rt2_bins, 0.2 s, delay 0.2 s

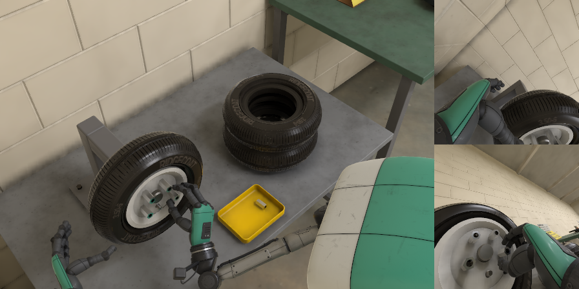R 579 -87 257, 99 -15 0, -10 -66 74, 30, tips 14 24 124, 24 69 125, 7 69 125, -10 40 66, -21 39 59. L 646 126 274, 19 -98 -1, -98 -19 1, 96, tips 15 21 118, 21 -115 119, 4 -115 120, -13 -116 117, -28 -113 96. Base. Camera 25 358 1208, 45 -50 -74, -77 -64 -4

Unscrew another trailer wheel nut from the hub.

0 128 128 128 217 115 124 176 128 128 128 128 128 128 128 128 128 128 128 128 128 128 128 128 128 128 128 128 128 0 128 128 128 128 128 128 128 128 128 128 128 128 128 128 128 128 128 128
